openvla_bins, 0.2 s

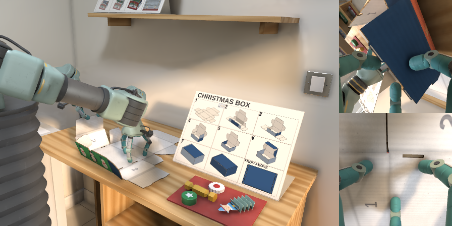R -146 167 1170, -4 95 31, -94 7 -33, 74, tips 0 -45 147, 39 23 146, -39 23 147. L -323 27 1213, 51 83 -22, -55 51 66, 44, tips 0 30 133, 26 -15 133, -26 -15 133. Base. Camera 540, 3 -95 -31

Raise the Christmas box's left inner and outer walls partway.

128 128 128 128 128 128 151 128 128 128 128 128 128 128 128 128 147 131 112 128 128 128 79 128 129 127 128 128 128 128 128 128 128 128 128
